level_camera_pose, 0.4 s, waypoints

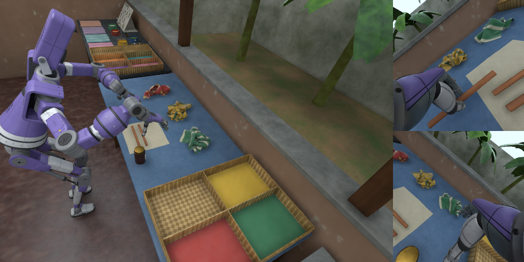R -137 762 844, 0 100 0, 80 0 60, 96, tips 15 -12 123, 21 106 124, 4 106 125, -13 107 122. L -328 940 1241, 0 100 1, -92 0 -40, 12, tips 16 -33 125, 21 -61 126, 5 -60 125, -13 -57 122. Base. Camera 1025, 7 66 75, 99 -11 0
R466691461500600500580500560096t500500500i500500500m500500500r500500500 L418735560500600501408500460012t500500500i500500500m500500500r500500500 B500500500

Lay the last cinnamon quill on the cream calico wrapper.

L428742529500600500407500463000t499486495i500508498m500502499r500503499
